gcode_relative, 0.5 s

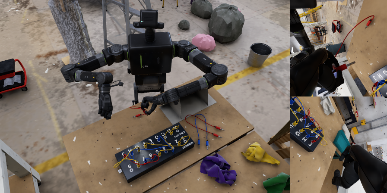R 435 -307 335, 15 -40 -91, 94 35 0, 17, tips 17 25 107, 17 70 108, 6 43 75, -10 40 67, -22 39 60. L 404 -79 292, 47 -64 -60, 85 50 14, 3, tips 18 -33 107, 18 -58 108, 6 -45 62, -10 -43 56, -22 -42 51. Base. Camera 1167 -92 1365, -64 2 -77, 7 100 -3

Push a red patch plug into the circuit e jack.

T1 G91 G1 X0.4 Y0.1 Z-0.1 A0.0 B0.0 C0.0 S16.8
T2 G91 G1 X79.3 Y17.3 Z-90.9 A0.3 B7.3 C6.8 S0.0
T2 M100 (thumb) -0.2 -2.0 -1.1
T2 M100 (index) 0.5 2.8 -1.6
